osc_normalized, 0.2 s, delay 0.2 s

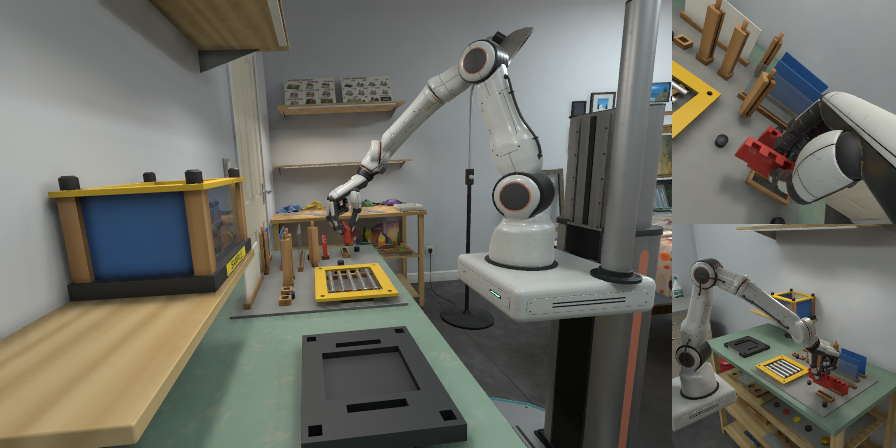R 489 -343 113, 0 -1 -100, 100 0 0, 8, tips 21 50 176, 34 79 178, 9 80 178, -14 59 80, -31 59 73. Base. Camera 599 813 342, -7 -98 -18, -100 8 -5

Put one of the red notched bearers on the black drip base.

[-0.007, 0.255, 0.029, 0.001, 0.008, 0.035, 1.00, 0.000, 0.000, 0.000, 0.000, 0.000, 0.000, 0.000, 0.000, 0.000, 0.000, 0.000, 0.000, 0.000, 0.000, 0.000, 0.000, 0.000, 0.000]
